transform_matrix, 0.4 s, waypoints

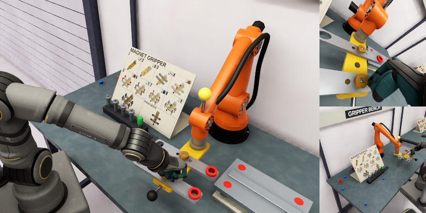R 411 -217 160, 1 0 -100, 96 -26 1, 0, tips 18 37 67, 16 35 102, 5 37 63. Base. Camera 123 -597 782, 42 68 -60, 86 -52 1
matrix: 0.264 0.964 0.007 0.411 0.964 -0.264 -0.001 -0.217 0.000 0.007 -1.000 0.160; gripper: 0.000; thumb: 0.018 0.037 0.067; index: 0.016 0.035 0.102; middle: 0.005 0.037 0.063
base: 0.000 0.000 0.000

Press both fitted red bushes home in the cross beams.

matrix: 0.261 0.965 -0.003 0.406 0.965 -0.261 -0.001 -0.215 -0.002 -0.003 -1.000 0.150; index: 0.015 0.036 0.102
